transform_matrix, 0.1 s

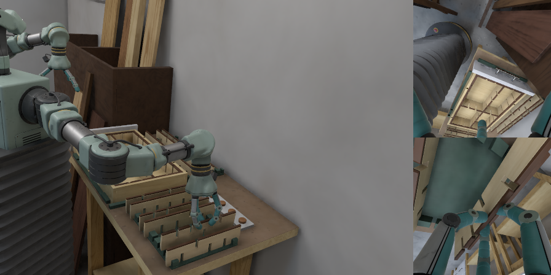R 129 -725 84, -11 -19 -98, -48 -85 22, 22, tips 0 1 139, 21 18 147, -21 18 148. L 423 170 265, 0 0 -100, 89 45 0, 142, tips 0 109 127, 95 -55 129, -95 -55 129. Base. Camera -713 -1085 715, 85 38 -37, 44 -89 11
right matrix: 0.870 -0.480 -0.113 0.129 -0.493 -0.849 -0.189 -0.725 -0.005 0.220 -0.975 0.084; gripper: 0.022; thumb: 0.000 0.001 0.139; index: 0.021 0.018 0.147; middle: -0.021 0.018 0.148
left matrix: -0.448 0.894 0.000 0.423 0.894 0.448 -0.004 0.170 -0.004 -0.001 -1.000 0.265; gripper: 0.142; thumb: 0.000 0.109 0.127; index: 0.095 -0.055 0.129; middle: -0.095 -0.055 0.129
base: 0.000 0.000 0.000

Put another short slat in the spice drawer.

right matrix: 0.870 -0.480 -0.113 0.129 -0.493 -0.849 -0.190 -0.725 -0.005 0.221 -0.975 0.087; gripper: 0.018; thumb: 0.000 0.023 0.119; index: 0.016 0.000 0.142; middle: -0.013 -0.002 0.141
left matrix: -0.448 0.894 0.001 0.423 0.894 0.448 -0.005 0.170 -0.005 -0.002 -1.000 0.265; index: 0.096 -0.055 0.128; middle: -0.096 -0.055 0.128
base: 0.000 0.000 -0.001
